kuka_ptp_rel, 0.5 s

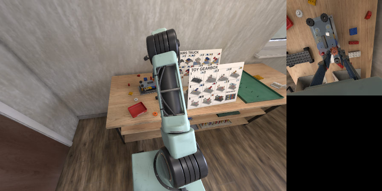R joints -7 45 -23 68 18 70 67, 636 -64 107, 0 0 -100, 99 12 0, 30. Torso joints 230. Base. Head -8 48. Camera -2 124 604, 66 -9 -74, -14 -99 0

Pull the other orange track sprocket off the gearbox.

PTP_REL {A1 0.06, A2 0.39, A3 0.10, A4 0.09, A5 0.10, A6 -0.46, A7 -0.05}
